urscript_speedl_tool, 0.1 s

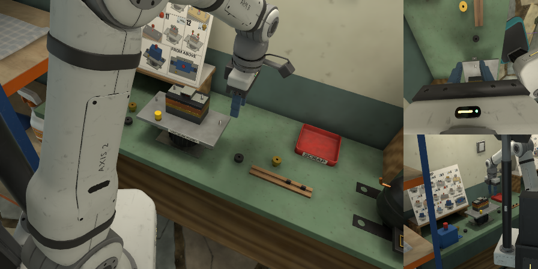R 128 476 556, 1 100 0, -42 1 -91, 41. Base. Camera 648, 5 72 69, 100 -8 0

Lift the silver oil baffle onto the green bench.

speedl(in_tool([-0.254, 0.013, -0.101, 0.00, 0.00, 0.00]), a=5)
rq_move(154)
set_base([0.000, 0.000, 0.00])
